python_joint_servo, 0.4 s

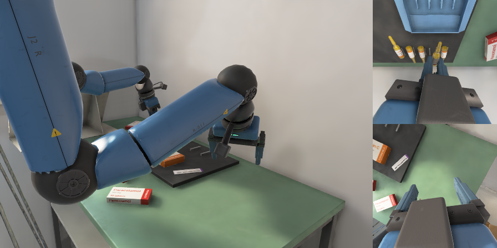R joints 10 3 114 23 -92 -40, 527 -209 146, 44 31 -84, 58 -82 0, 94. L joints 17 33 61 5 -75 152, 677 376 73, 33 2 -94, 17 98 8, 15. Torso joints 721. Base. Camera 27 -622 405, 61 74 -28, 77 -63 2
right.servo_j([0.180, 0.047, 1.987, 0.400, -1.605, -0.690])
right.gripper.move(0.094)
left.servo_j([0.292, 0.570, 1.065, 0.083, -1.304, 2.659])
left.gripper.move(0.015)
torso.move(0.721)
base.move(0.000, 0.000, 0.000)

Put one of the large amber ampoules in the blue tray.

right.servo_j([0.181, 0.046, 1.988, 0.400, -1.605, -0.690])
left.servo_j([0.272, 0.599, 1.046, -0.026, -1.437, 2.114])
left.gripper.move(0.012)
